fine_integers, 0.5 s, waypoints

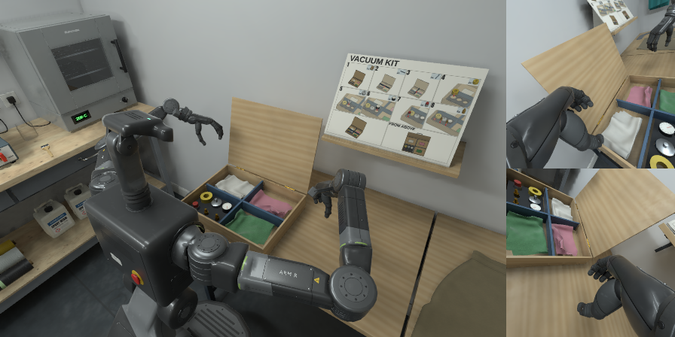R 470 -331 188, 0 0 -100, 64 77 0, 58, tips 15 10 125, 21 83 125, 4 83 125, -12 83 122, -28 86 110. L 526 235 262, -5 -38 -92, -77 60 -21, 61, tips 15 -10 124, 21 -84 125, 4 -88 125, -12 -89 122, -27 -85 109. Base. Camera -216 -576 903, 63 49 -60, 58 -81 -6
47001,-33112,18799,10718,29501,-45,5822,1503,1018,12451,2113,8331,12535,365,8349,12504,-1223,8348,12171,-2781,8597,10953,52579,23477,26169,12249,-26209,4878,6089,1485,-1013,12432,2113,-8397,12545,436,-8806,12535,-1217,-8933,12197,-2747,-8484,10946,0,0,0

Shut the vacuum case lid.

46989,-33114,18804,10719,29501,-51,5827,1507,1014,12451,2109,8313,12534,368,8356,12501,-1221,8367,12172,-2758,8531,10940,54810,28023,28004,13135,-22435,6731,4965,1502,-1310,12437,2110,-7994,12545,422,-8060,12536,-1216,-8185,12199,-2750,-8374,10967,-5,-21,-2
